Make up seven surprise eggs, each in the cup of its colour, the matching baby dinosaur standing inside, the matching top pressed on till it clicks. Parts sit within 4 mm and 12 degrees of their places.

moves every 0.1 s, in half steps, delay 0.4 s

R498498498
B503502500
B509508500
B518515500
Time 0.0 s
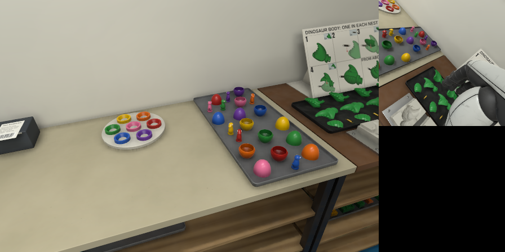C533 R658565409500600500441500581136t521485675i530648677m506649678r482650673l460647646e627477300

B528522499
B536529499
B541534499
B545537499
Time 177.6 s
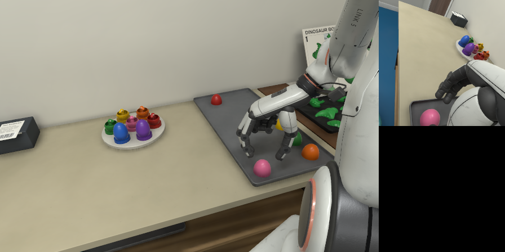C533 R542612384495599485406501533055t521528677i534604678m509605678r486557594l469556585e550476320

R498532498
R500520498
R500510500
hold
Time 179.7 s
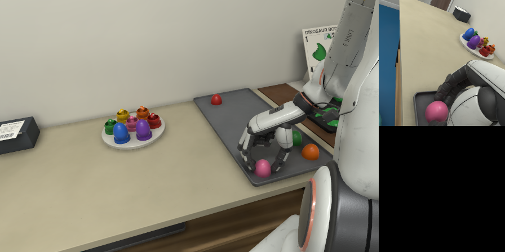C533 R542625385495599485406501533038t521536677i534595678m509596678r486557592l470556583e554481328

R500490500r500501496l500500497
R500478500r500501496l500501497
R498458500
R491438502r499501497l500501497
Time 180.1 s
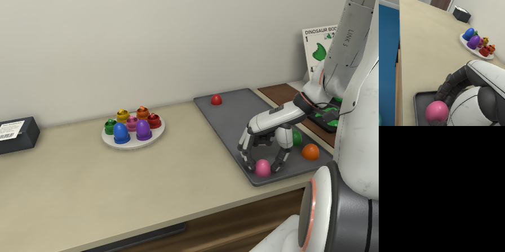C533 R542625385495599485406501533037t521537676i533595678m509596678r486557587l470557578e554481328

R473424513500498500500
R457426524t501510498i499495499m500494499r499502499
R466452518t501512497m500494498r500502499
Ri499494498m500493498r500502499
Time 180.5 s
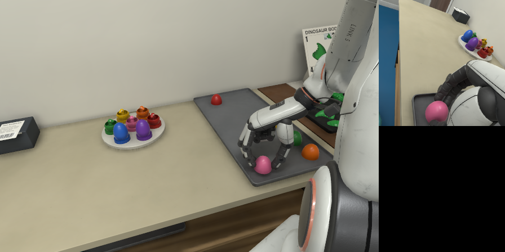C533 R542620385495599485406500533037t521537676i533595678m509596678r486558582l470559574e552479325

R500500500r500502499
hold
R496496501
R471488515
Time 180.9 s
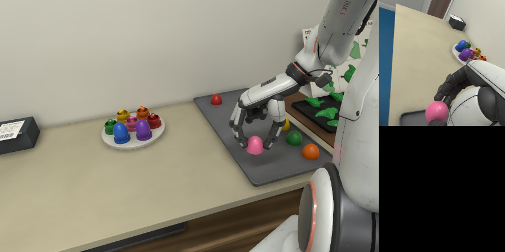C533 R535606388496599486405501533037t521537676i533595678m509596678r486560580l469559572e547474317

R443480534500498500500
R424482546
R410490554500498500500
R406496555
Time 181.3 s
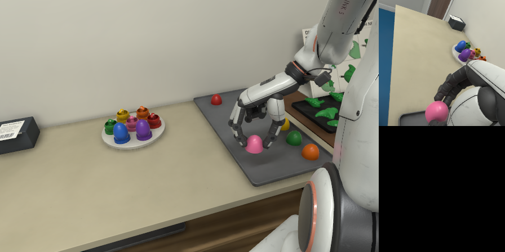C533 R535606389495599485405500533037t521537676i533594677m509596678r486561579l469559572e547475318

R404498557502498502500
R404496553
R402496554504498503500
R406496553
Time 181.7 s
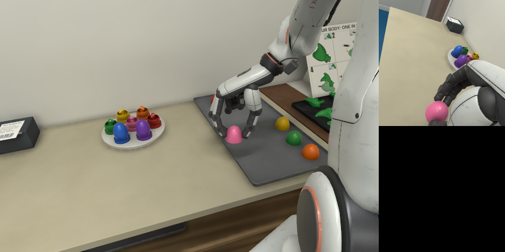C533 R520602398496599484405501531037t521537676i533594677m509596678r486561579l469559572e542476322

R407496558
R412498556504500503500
R409498558504498503500
R407498558
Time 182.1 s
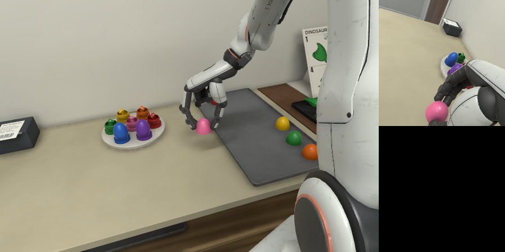C533 R498602410497599483404502529037t521537676i533594677m509596678r486561579l469559572e536480330

R403498559
R406500557504498503500
R406502557
R406504557
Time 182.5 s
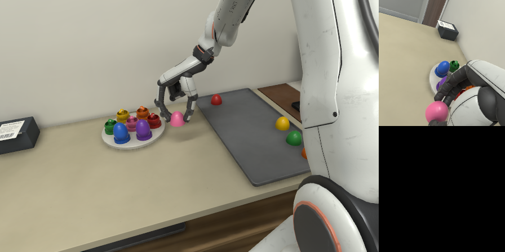C533 R478602423497599483404502528037t521537676i533594677m509596678r486561579l469559572e528487340

R408506554504500503500
R413516552504498503500
R420530546
R452546529
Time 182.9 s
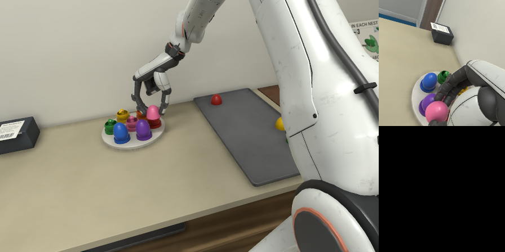C533 R457602435497599483404502526037t521537676i533594677m509596678r486561579l469559572e518498350

R486550511
R502530502
hold
hold
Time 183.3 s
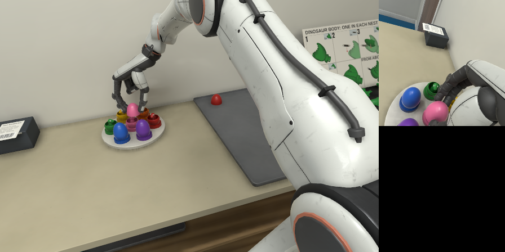C533 R437606446498599483403502525037t521537676i533594677m509596678r486561579l469559572e508516360

R502500498502500500500
hold
R502498500
R504500503
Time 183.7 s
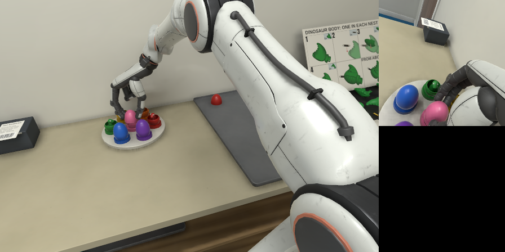C533 R435613448497599484403501525037t521537676i533594677m509596678r486561579l469559572e507521362

hold
R504502501
R500500500
R498502498
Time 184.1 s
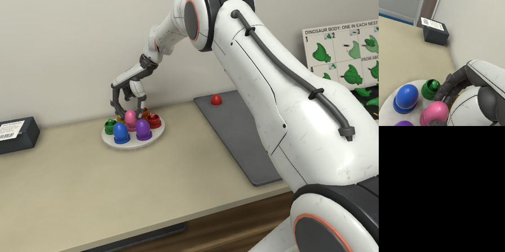C533 R435613448496599485403500525037t521537676i533594677m509596678r486561579l469559572e507520362

R499502496
R503502496
R503506496
R502508498
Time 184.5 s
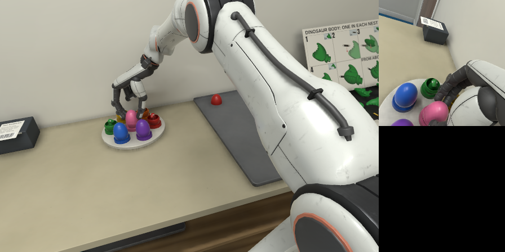C533 R436614449496599485403500525037t521537676i533594677m509596678r486561579l469559572e507521362

R502512498
R502514498t500512498i500495499
R502514498
R502510498
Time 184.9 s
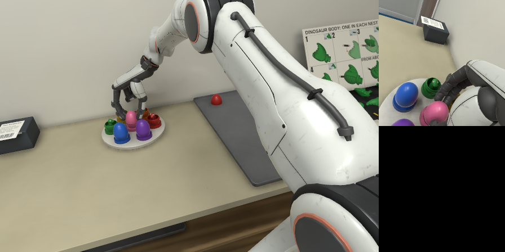C533 R436615448496599485403500525037t521537676i533594677m509596678r486561579l469559572e507521362

R502498498
R502486500
R502482500
R502484500
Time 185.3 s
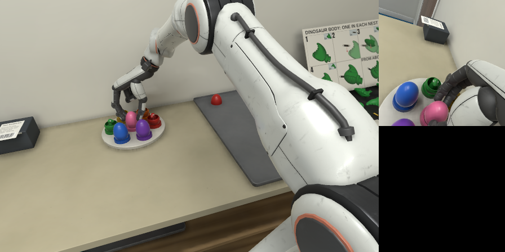C533 R436616448496599485403500525037t522536676i534594677m509595677r486561579l469559572e507522362

R502492498
hold
R500496498
hold
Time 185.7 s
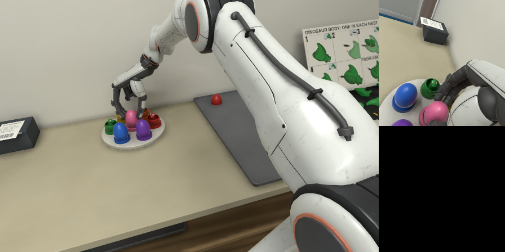C533 R436613449496599485403500525037t521537677i534594677m509596678r486561579l469559572e507521362

hold
hold
hold
R503498496
hold
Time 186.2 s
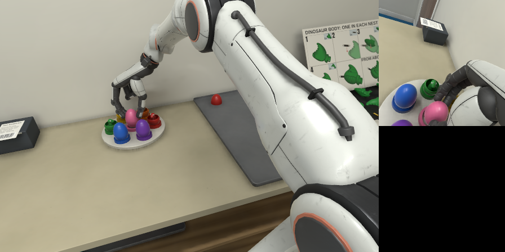C533 R436613449496599485403500525037t521537677i534594677m509596678r486561579l469559572e507521362

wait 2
R498508498
R496516497
R499512496
R501502496
R500500498
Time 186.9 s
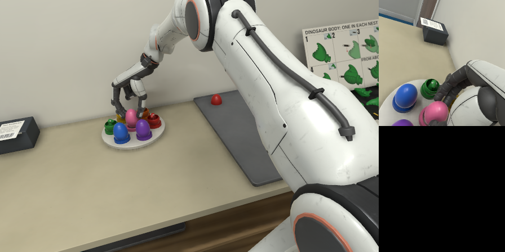C533 R436613449496599485403500525037t521537677i534594677m509596678r486561579l469559572e507520362

hold
hold
Rt501509498i499497499m500495498
R503498496t500503500i500499500m500498500
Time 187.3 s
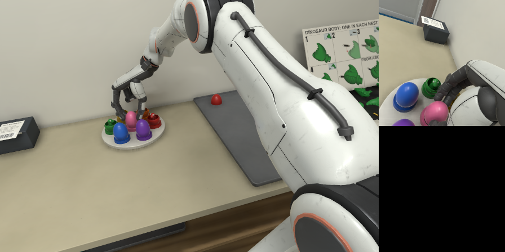C533 R436615448496599485403500525037t521537677i534594677m509596678r486561579l469559572e507521362

Rt500499500i500501500m500501500
R502496498t500499500i500501500m500501500
R500492500t500498500i500502500m500502500
R500486498t500498500i500503500m500502500
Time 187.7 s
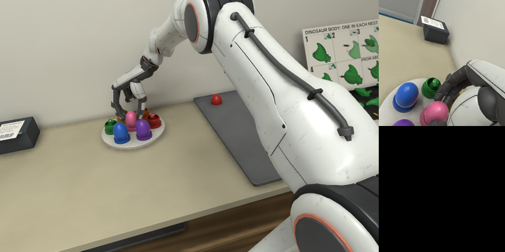C533 R436615448497599485403500525037t521536677i534594677m509596678r486561579l469559572e507521362

R505464495t500495500i500506500m500506500r500499502l500499502
R514442492t500494500i500507500m500507500
R541430486502504498500i500506500r500497508l501497507
R572440477502506498500r500498506l501498505
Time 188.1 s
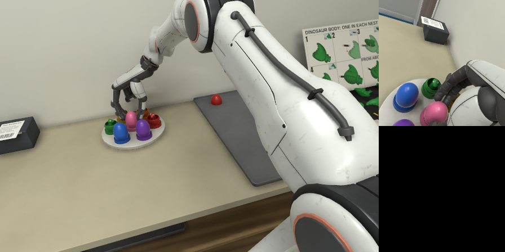C533 R436614448496599485403500525041t521534677i534596678m509598678r486561579l469559572e507521362

R594460469502504498500r500496506l501497505
R601486464502504498500r500498505l501498504
R601500462500504498500
R601500462500504498500r500500503l501500502
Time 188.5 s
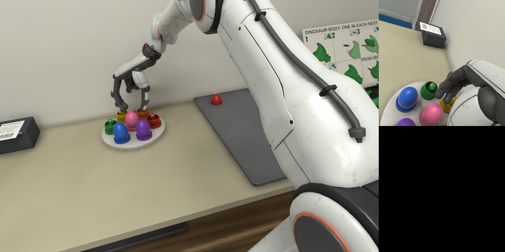C533 R442603446497599486404500527055t521529677i534604678m509605678r486558585l469556577e510512358

R605498463500504498500r500501502l500501502
R605498463500504498500r500501502
R605498463500504498500
R607498464501504496500l500501501
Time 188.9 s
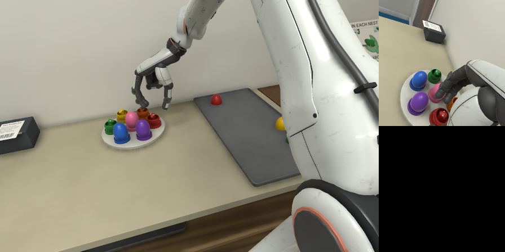C533 R463600439496599489405500531055t521528677i534605678m509605678r486556591l470554582e520497349

R607498462499504496500
R603500463498504498500
R603500463500504498500
R601500462501504496500
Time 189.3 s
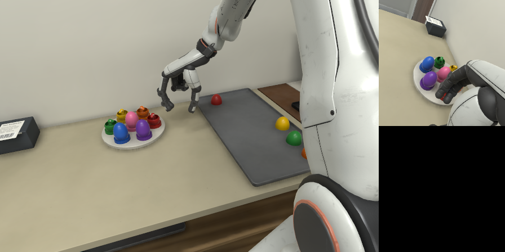C533 R486599432496600492406499534055t521528677i534605678m509605678r486557593l470555584e530487341

R601500464501504496500
R601502464501504496500
R603502463501504496500
R603500461498504498500
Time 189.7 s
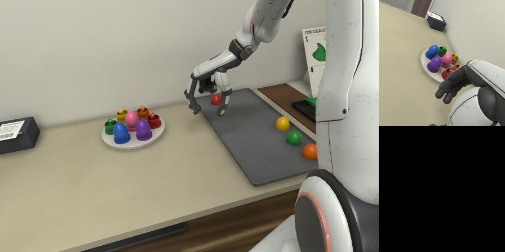C533 R509599424496600494407499538055t521528677i534605678m509605678r486557593l469556585e538482333

R605500461498504498500
R601498462501506496500
R605500463501506496500
R603502465500504498500
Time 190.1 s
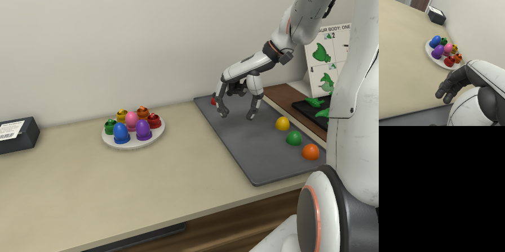C533 R531600417497600496409499541055t521528677i534605678m509605678r486557593l469556585e545478327

R600504468501504496500
R602506469499504496500
R600516466499504496500
R592532467501504496500
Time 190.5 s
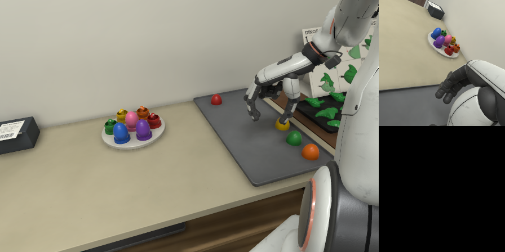C533 R553599409498600498411499545055t521528677i534605678m509605678r486557593l469556585e551477322

R566552476500504498500
R541564488500504498500
R520546494
hold
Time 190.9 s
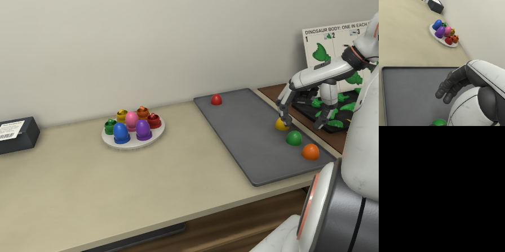C533 R575602402499600499412499547055t521528677i534605678m509605678r486557593l469556585e559478321

hold
R500498500
R500504500500500498500
R500520500
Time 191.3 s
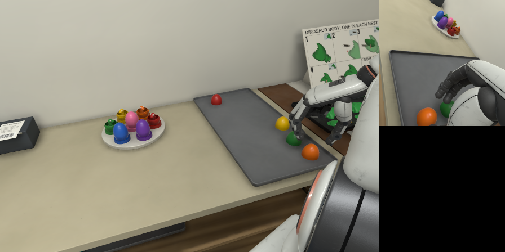C533 R583612400499600500413499550055t521528677i534605678m509605678r486557593l469556585e566482324

R498538500
R498546502
R498546502
R498534500
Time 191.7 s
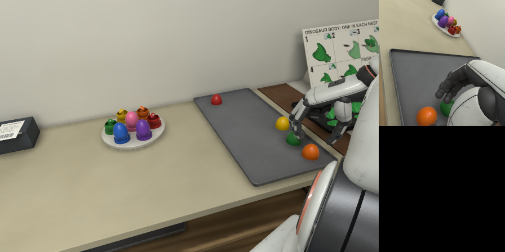C533 R583613400500600500413500549056t521528677i534605678m509605678r486557593l469556585e566482324

R498520500
R498508498
R500502498
hold
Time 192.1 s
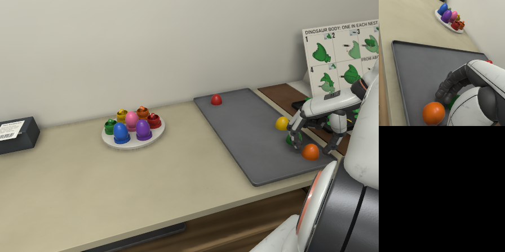C533 R583623400500600499413500549055t521528677i534605678m509605678r486557593l469556585e569486329

hold
R498498500
hold
hold
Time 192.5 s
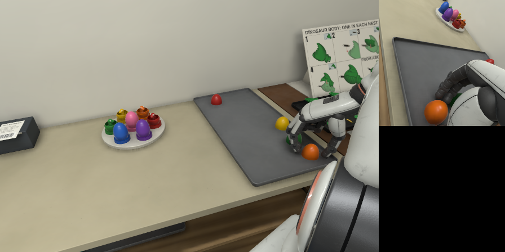C533 R583625400500600500413500549056t521528677i534605678m509605678r486557593l469556585e570487330

R496498499
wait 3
Rt500506500i500496501m500494500
hold
Rt500505500i500495500m500494500
Rt500504500i500493500m500494500
Rt500504500i500493500m500494500
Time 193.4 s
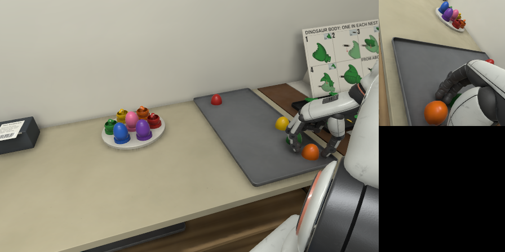C533 R583625400500600500413500549056t521528677i534605678m509605678r486557593l469556585e570487330

Rt500505500i500494500m500494500
Rt500502499i499497499m500499499
Rt501508498i499496498m500498498r500500498l501500498
Rt501513497i499494498m500496498r500500496l501501496
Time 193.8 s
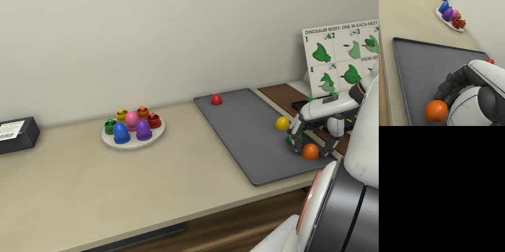C533 R583625400500600500413500549042t521535677i534598678m509597678r486557593l469556585e570487330

Rt501514497m499495498r500500496
Ri499493498r500500496l501501496
Rr500500496l501501497
Ri499493499r500500496l500501497
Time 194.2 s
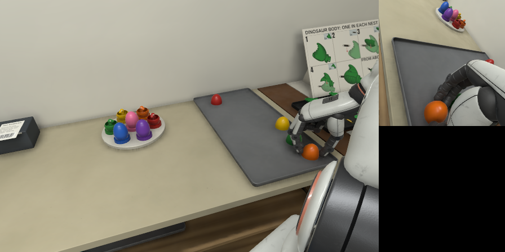C533 R583625400500600500413500549039t521535677i534595678m509594678r486557593l470556584e570487330

Rm500495499r499501496l500501497
R498494500
R498486500i499492498r500501496l500501497
R498470500
